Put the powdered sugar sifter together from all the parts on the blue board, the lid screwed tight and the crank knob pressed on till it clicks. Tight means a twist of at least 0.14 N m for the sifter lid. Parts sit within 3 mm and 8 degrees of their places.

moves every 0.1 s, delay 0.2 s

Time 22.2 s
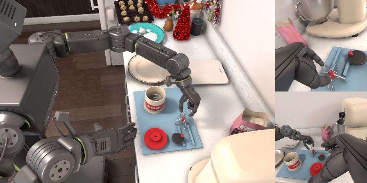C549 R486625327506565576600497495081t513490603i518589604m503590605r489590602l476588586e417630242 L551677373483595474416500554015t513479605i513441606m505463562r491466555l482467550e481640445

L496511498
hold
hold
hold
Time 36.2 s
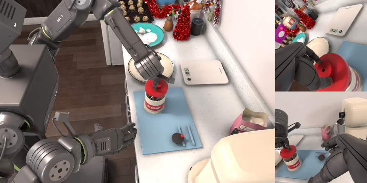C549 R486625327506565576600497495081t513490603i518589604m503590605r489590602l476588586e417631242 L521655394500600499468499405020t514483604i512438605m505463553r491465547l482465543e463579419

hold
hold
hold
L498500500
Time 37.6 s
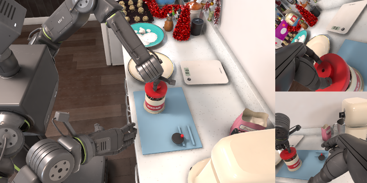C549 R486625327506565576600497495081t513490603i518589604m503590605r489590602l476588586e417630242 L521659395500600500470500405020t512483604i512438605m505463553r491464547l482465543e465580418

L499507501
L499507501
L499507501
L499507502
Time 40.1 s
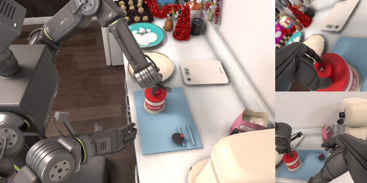C549 R486625327506565576600497495081t513490603i518589604m503590605r489590602l476588586e417630242 L521666395500600500455500411020t511483604i514438605m505463553r491464547l482465543e466582420

L498503501500560500500
L498503501500563500500
L498503500499564501500
L498503500499564501500
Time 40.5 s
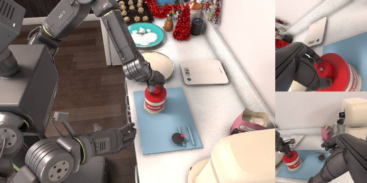C549 R486625327506565576600497495081t513490603i518589604m503590605r489590602l476588586e417631242 L521666395500600500412500452020t512484604i514438605m505463553r491464547l482465543e463579433

L497503501499563500500
L497503501499561500500
L497502501500557500500
L498502501500552499500
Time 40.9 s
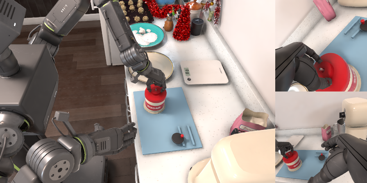C549 R486625327506565576600497495081t513490603i518589604m503590605r489590602l476588586e417631242 L521667395499600500400499510020t512483604i513438605m505463553r491464547l482465543e461581447

L499503501499549499500
L499503501499548500500
L499503501499549500500
L499503501499553500500t504479495
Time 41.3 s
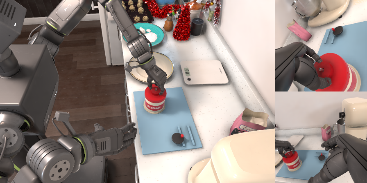C549 R486625327506565576600497495081t513490603i518589604m503590605r489590602l476588586e417630242 L521667395500600501425499566020t511483604i513437605m505463553r491464547l482465543e461593463

L499503501499557501500
L499504501499560501500
L498504501499562501500
L498504501498562501500
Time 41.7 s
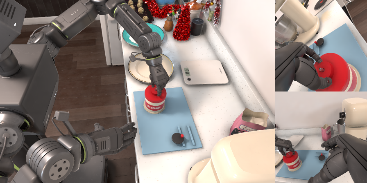C549 R486625327506565576600497495081t513490603i518589604m503590605r489590602l476588586e417630242 L521667395500600502465498594020t513483605i513438605m505463553r491464547l482465543e464607470

L498504501498556501500
L498503501499544501500
L498503501499531501500
hold
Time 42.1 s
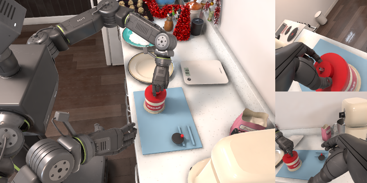C549 R486625327506565576600497495081t513490603i518589604m503590605r489590602l476588586e417630242 L521667395500600500532500595020t513483605i513438605m505463553r491464547l482465543e473620462

L498503501500509500500
hold
hold
hold
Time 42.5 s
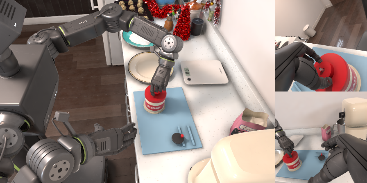C549 R486625327506565576600497495081t513490603i518589604m503590605r489590602l476588586e417630242 L521667395500600500546500589020t513483605i513438605m505463553r491464547l482465543e475622459

L498501501t502483496i501517496
L498498501500499501500t501493499i500506499
L498495501500493501500t500501500i500499500
L498493501500484500500t500501500i501499500e493493511
L498493501500468500500t501501500i501499500e484486522
L498494501500453499500t500502500i500498500
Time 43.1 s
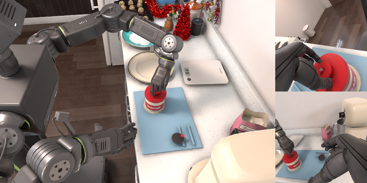C549 R486625327506565576600497495081t513490603i518589604m503590605r489590602l476588586e417630242 L521667395500600500543500590023t513485605i513436605m505463553r491464547l482465543e475621460

L498496501499442500500t501506500i500495500m500500501r500500501l500500501
L498498501499437499500t500507500i499492500m500501505e472472527
L499498501498437499500i499495500m500502506r500502505l500502504
L498498500498440499500t500502499i500499500m500501506r500501503l500501503
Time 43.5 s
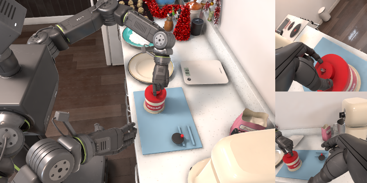C549 R486625327506565576600497495081t513490603i518589604m503590605r489590602l476588586e417630242 L521665396500600502496498600029t513489605i513432605m505463553r491464548l482465544e467615469

L498498500498445499500i500501500m500500505e484463499
L498498499498448499500r500500502l500500501e491472494
L498499499498449499500m500499502l500500501
L499499500499447499500
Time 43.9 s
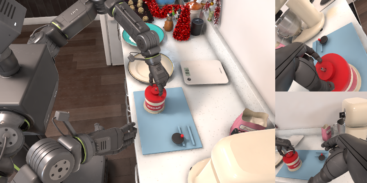C549 R486625327506565576600497495081t513490603i518589604m503590605r489590602l476588586e417630242 L521665396500600501443499582033t513492604i513429605m505464560r491465551l481466547e463605471

L499499500499443499500r500500502l501500501
L500498500500438499500l501500501
L500498500500433499500r500500502l500500501e518479454
L500498500501430499500l500500501e519477442
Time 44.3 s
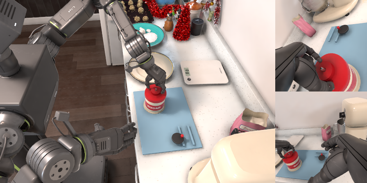C549 R486625327506565576600497495081t513490603i518589604m503590605r489590602l476588586e417630242 L521665395499600500405499531033t513492604i513429605m505463562r492466554l482466548e463597464

L500499500501429499500e516474432
L499499500502429499500e509469419
L499500501502430499500e507475419
L499500501502434499500
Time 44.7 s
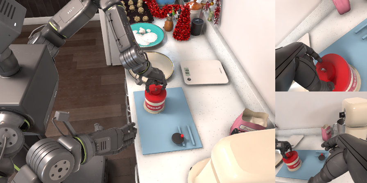C549 R486625327506565576600497495081t513490603i518589604m503590605r489590602l476588586e417631242 L521665395499600498408498460033t513492604i513429605m505463562r492466555l482467549e468589445

L498501500501445499500e507498445
L498502500501459500500e505501457
L498502500501475500500
hold
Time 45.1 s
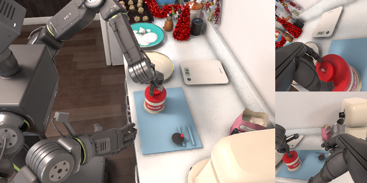C549 R486625327506565576600497495081t513490603i518589604m503590605r489590602l476588586e417631242 L521666395500600499454499411033t513492604i513429605m505463562r492466555l482467549e469586427

hold
hold
hold
hold
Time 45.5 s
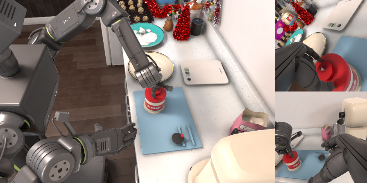C549 R486625327506565576600497495081t513490603i518589604m503590605r489590602l476588586e417630242 L521666395500600500468500405033t513492604i513429605m505463562r492466555l482467549e469586423

hold
Lt500496500i500504500l501501501
L499500502t500494500i500506500
hold
L500501502t500495500i500505500
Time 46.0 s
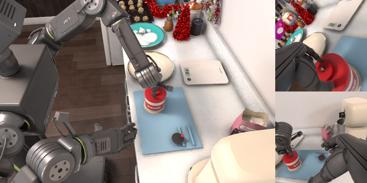C549 R486625327506565576600497495081t513490603i518589604m503590605r489590602l476588586e417630242 L521666395500600500468500405029t513489604i513433605m505463562r492466555l482467550e469586423

Li500505500
Lt500500501
L499502501t500496500
L499503501t501488498i501511498m500500498r500500498l500500498
L499504501500501501500t501480496i502518496m500500497
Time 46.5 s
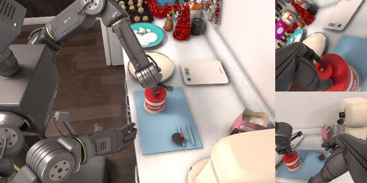C549 R486625327506565576600497495081t513490603i518589604m503590605r489590602l476588586e417630242 L521667395500600500468500405024t513487604i513437605m505463562r492466555l482467550e470586423

L499504501500507501500t502479495i502519495r500500497
L499504501500514500500t502479495i502521494m500500497l501500498
L499503502499528500500r500500498
L499503502499541500500m500500497r500500498l501500498
